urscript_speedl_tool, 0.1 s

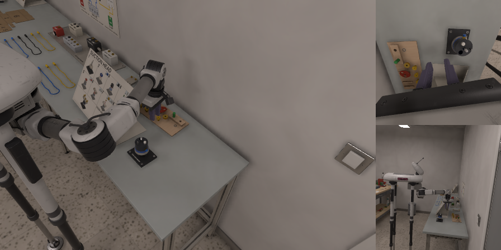R -67 742 778, 0 100 0, -52 0 -86, 26. Base. Camera 935, 7 71 70, 100 -10 0

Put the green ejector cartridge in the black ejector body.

speedl(in_tool([-0.040, -0.214, 0.068, -0.02, 0.02, 0.55]), a=5)
rq_move(194)
set_base([0.000, 0.000, 0.00])
